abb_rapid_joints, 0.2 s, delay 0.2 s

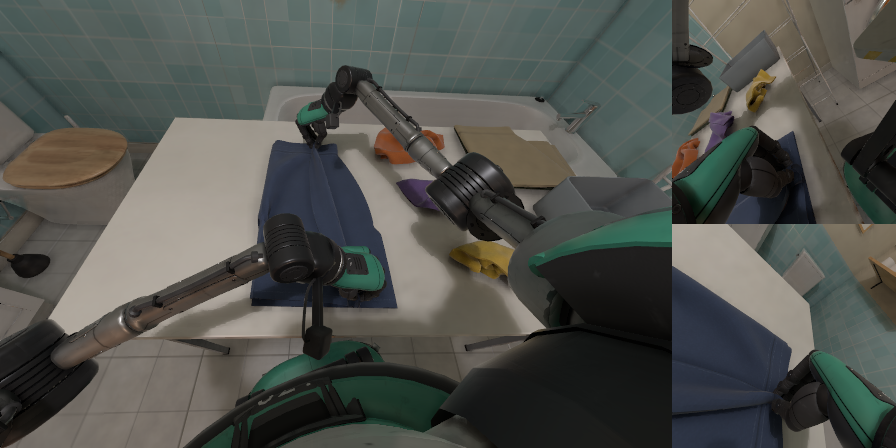R joints 61 22 -35 58 59 -65 -45, 682 -177 33, 12 -9 -99, 59 81 0, 0, tips 16 33 124, 21 48 125, 3 47 126, -12 48 122, -27 49 109. L joints 50 19 -76 122 54 -72 -8, 235 -129 30, 0 0 -100, 15 99 0, 0, tips 16 -42 124, 21 -56 126, 2 -52 127, -13 -47 122, -27 -49 110. Torso joints 230. Base. Head -20 49. Camera 132 -27 468, 51 -23 -83, -34 -94 5
T_ROB_R: MoveAbsJ [61.2,22.3,-34.7,57.9,59.4,-65.4,-45.4], vmax, fine, tool0;
T_ROB_R: g_MoveTo 0.0;
T_ROB_R: Set_thumb [16.2,33.4,123.7];
T_ROB_R: Set_index [21.2,48.5,125.1];
T_ROB_R: Set_middle [3.1,47.5,125.6];
T_ROB_R: Set_ring [-12.5,47.5,122.0];
T_ROB_R: Set_little [-27.2,48.7,109.5];
T_ROB_L: MoveAbsJ [49.9,18.8,-75.7,122.5,53.5,-72.3,-8.1], vmax, fine, tool0;
T_ROB_L: g_MoveTo 0.0;
T_ROB_L: Set_thumb [16.0,-41.9,124.0];
T_ROB_L: Set_index [21.5,-56.0,125.6];
T_ROB_L: Set_middle [2.2,-52.2,126.7];
T_ROB_L: Set_ring [-12.7,-47.1,121.6];
T_ROB_L: Set_little [-27.2,-49.0,109.6];
Set_torso [229.5];
Set_base [0.0,0.0,0.0];
Set_head [-20.2,48.8];

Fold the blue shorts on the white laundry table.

T_ROB_R: MoveAbsJ [60.8,23.0,-34.0,57.9,60.5,-65.8,-46.3], vmax, fine, tool0;
T_ROB_R: g_MoveTo 46.1;
T_ROB_R: Set_thumb [15.1,11.1,124.6];
T_ROB_R: Set_index [21.5,82.5,126.4];
T_ROB_R: Set_middle [3.7,82.6,127.0];
T_ROB_R: Set_ring [-14.6,82.7,122.7];
T_ROB_R: Set_little [-29.0,82.9,111.3];
T_ROB_L: MoveAbsJ [49.8,17.4,-76.2,121.7,52.4,-72.4,-6.9], vmax, fine, tool0;
T_ROB_L: g_MoveTo 45.8;
T_ROB_L: Set_thumb [15.0,-10.5,125.4];
T_ROB_L: Set_index [20.9,-80.8,126.5];
T_ROB_L: Set_middle [3.7,-83.8,126.3];
T_ROB_L: Set_ring [-13.4,-83.9,122.8];
T_ROB_L: Set_little [-28.8,-83.0,110.9];
Set_base [-0.1,-0.1,0.0];
